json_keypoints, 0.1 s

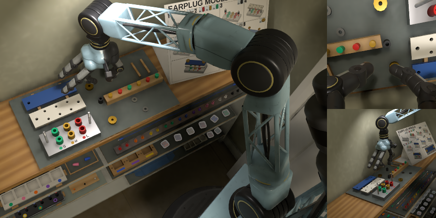R 710 60 108, -2 2 -100, 50 87 0, 26, tips 0 -26 176, 30 124 157, 0 24 178, -30 125 157. Camera 187 508 1108, 25 -44 -86, -74 -66 12
{"arm": {"points": [712.3, 57.8, 228.3, 698.3, 39.8, 108.2, 721.6, 79.9, 108.5], "thumb": [0.0, -25.7, 175.5], "index": [30.3, 124.5, 157.2], "middle": [0.0, 24.0, 177.6], "ring": [-30.3, 124.7, 156.8]}}

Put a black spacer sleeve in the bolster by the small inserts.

{"arm": {"points": [720.2, 24.4, 220.2, 709.5, 3.5, 100.2, 729.3, 45.7, 100.2], "thumb": [0.0, -25.3, 175.4], "index": [30.3, 124.5, 157.4], "middle": [0.0, 24.1, 177.6], "ring": [-30.3, 124.8, 156.7]}}
